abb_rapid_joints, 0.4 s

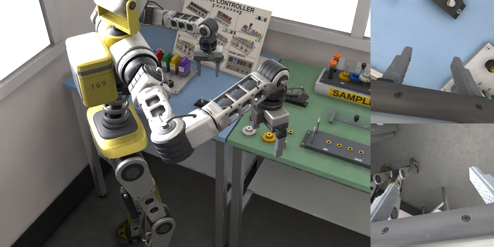R joints 50 104 -33 110 105 -104 12, 290 -475 352, 0 0 -100, 0 -100 0, 110. L joints 53 41 -66 106 64 -96 -62, 410 172 109, -1 0 -100, -86 50 1, 61. Torso joints 482. Base. Camera -230 -1254 1232, 26 70 -67, 92 -38 -4
T_ROB_R: MoveAbsJ [50.3,104.0,-33.2,109.6,104.7,-103.6,11.9], vmax, fine, tool0;
T_ROB_R: g_MoveTo 110.0;
T_ROB_L: MoveAbsJ [53.3,41.3,-66.3,106.1,64.1,-95.5,-62.2], vmax, fine, tool0;
T_ROB_L: g_MoveTo 61.4;
Set_torso [482.1];
Set_base [0.0,0.0,0.0];

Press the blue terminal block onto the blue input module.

T_ROB_R: MoveAbsJ [50.3,104.0,-33.2,109.6,104.8,-103.6,11.9], vmax, fine, tool0;
T_ROB_L: MoveAbsJ [59.6,22.3,-72.5,88.4,61.8,-93.6,-84.2], vmax, fine, tool0;
Set_base [0.1,0.1,0.0];
